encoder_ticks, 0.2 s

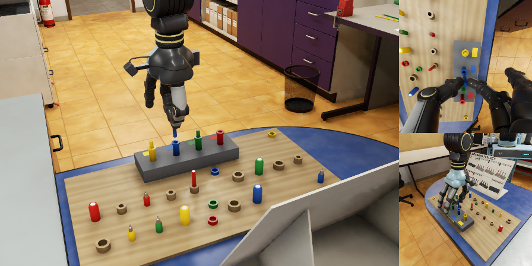R joints 19 44 -7 96 7 37 8, 722 -298 152, 5 -4 -100, 79 -61 7, 4, tips 0 -15 176, 30 95 176, 0 12 178, -30 95 176. Torso joints 530. Camera 254 378 566, 44 -75 -49, -87 -49 -3
2260,2544,1964,3140,2127,2469,2145,4,0,-15,176,30,95,176,0,12,178,-30,95,176,530

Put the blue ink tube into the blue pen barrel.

2251,2546,1956,3143,2124,2461,2156,0,0,-9,173,30,94,176,0,1,173,-30,95,177,530
